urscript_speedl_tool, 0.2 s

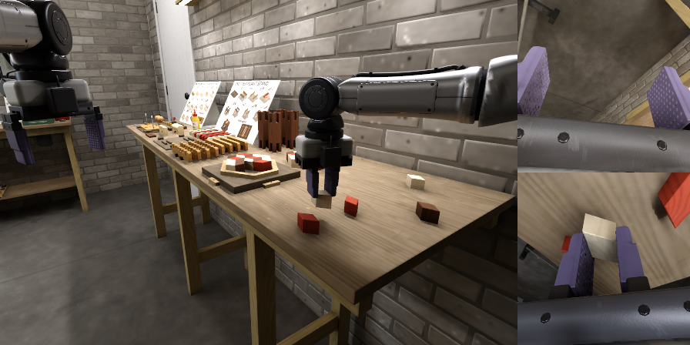R 117 209 523, 0 100 0, 99 0 15, 25. L -318 96 448, 0 100 0, 57 0 82, 94. Base. Camera 274, -1 31 95, 100 3 0

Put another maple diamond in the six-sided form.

speedl(in_tool([0.181, -0.073, -0.088, 0.00, 0.01, 0.09]), a=5) # right
rq_move(255) # right
speedl(in_tool([0.000, 0.000, 0.000, 0.00, 0.00, 0.00]), a=5) # left
rq_move(0) # left
set_base([0.000, 0.000, 0.00])
